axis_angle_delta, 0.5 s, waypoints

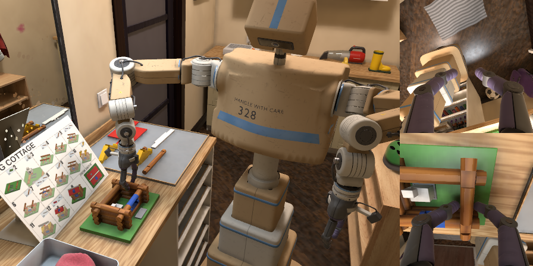R 331 -413 84, 1 0 -100, -98 -20 -1, 22, tips 0 -19 146, 0 19 146. L 372 289 207, 0 0 -100, 97 -25 0, 29, tips 0 23 146, 0 -22 147. Base. Camera 1085 265 841, -78 -40 -48, -47 88 3

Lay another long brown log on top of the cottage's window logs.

right position: 0.0 0.0 1.7; gripper: 2.5; thumb: 0.0 -0.1 0.0; index: 0.0 0.1 0.0
left position: 0.0 0.0 0.0; gripper: 2.9; thumb: 0.0 0.0 0.0; index: 0.0 0.0 0.0
base: 0.0 0.0 0.0
